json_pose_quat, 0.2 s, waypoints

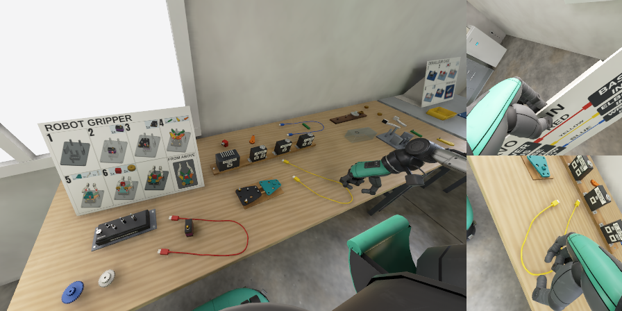R 254 -584 45, -19 -12 -97, 81 54 -23, 13, tips 18 27 106, 18 67 107, 7 43 74, -10 40 66, -22 40 59. L 104 623 381, -7 -13 -99, -45 -88 15, 0, tips 14 -38 124, 19 -51 125, 4 -51 124, -13 -50 122, -27 -54 109. Base. Camera 110 -32 536, 66 -29 -69, -38 -93 3
{"right": {"position": [0.254, -0.584, 0.045], "rotation": [0.056, -0.469, -0.875, 0.101], "gripper": 0.013, "thumb": [0.018, 0.027, 0.106], "index": [0.018, 0.067, 0.107], "middle": [0.007, 0.043, 0.074], "ring": [-0.010, 0.040, 0.066], "little": [-0.022, 0.040, 0.059]}, "left": {"position": [0.104, 0.623, 0.381], "rotation": [0.074, 0.969, -0.233, -0.017], "gripper": 0.000, "thumb": [0.014, -0.038, 0.124], "index": [0.019, -0.051, 0.125], "middle": [0.004, -0.051, 0.124], "ring": [-0.013, -0.050, 0.122], "little": [-0.027, -0.054, 0.109]}, "base": [0.000, 0.000, 0.000]}

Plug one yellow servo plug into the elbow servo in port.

{"right": {"position": [0.272, -0.574, 0.050], "rotation": [0.048, -0.536, -0.838, 0.089], "thumb": [0.017, 0.028, 0.107], "index": [0.017, 0.066, 0.108], "middle": [0.007, 0.044, 0.074], "ring": [-0.010, 0.041, 0.066], "little": [-0.021, 0.040, 0.058]}, "left": {"thumb": [0.016, -0.056, 0.117], "index": [0.019, -0.038, 0.119], "middle": [0.004, -0.049, 0.123], "ring": [-0.012, -0.048, 0.121]}}
